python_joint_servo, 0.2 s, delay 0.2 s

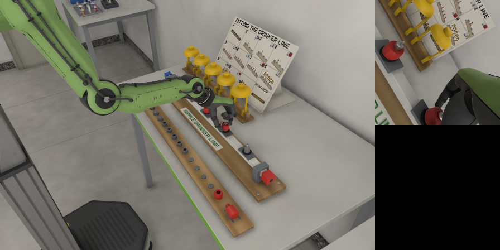R joints 11 16 69 -41 -8, 540 -347 101, 2 -35 -94, 100 6 0, 19, tips 15 23 125, 15 71 125, 6 43 74, -10 40 66. Torso joints 937. Base. Camera -48 -939 786, 45 63 -63, 78 -62 -7
arm.servo_j([0.187, 0.279, 1.202, -0.718, -0.135])
arm.gripper.move(0.019)
arm.move_thumb(0.015, 0.023, 0.125)
arm.move_index(0.015, 0.071, 0.125)
arm.move_middle(0.006, 0.043, 0.074)
arm.move_ring(-0.010, 0.040, 0.066)
torso.move(0.937)
base.move(0.000, 0.000, 0.000)

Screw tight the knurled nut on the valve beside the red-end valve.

arm.servo_j([0.133, 0.272, 1.233, -0.601, -0.398])
arm.move_thumb(0.015, 0.022, 0.125)
arm.move_index(0.015, 0.070, 0.125)
